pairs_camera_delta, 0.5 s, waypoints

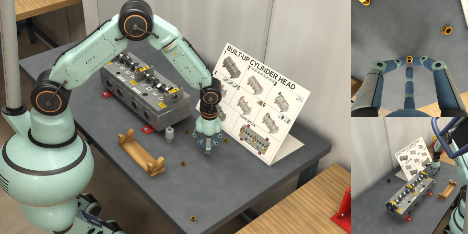R 116 111 1688, -1 78 63, 86 33 -40, 18, tips 0 -17 146, 15 9 146, -14 8 146. Base. Camera 1988, 1 -78 -62

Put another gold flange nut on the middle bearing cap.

position x=+0 y=+13 z=+9 grip=+2 thumb thumb_x=+0 thumb_y=+1 thumb_z=+0 index index_x=-1 index_y=-1 index_z=+1 middle middle_x=+1 middle_y=+0 middle_z=+1 | base forward=+0 left=+0 turn_left=+0.0
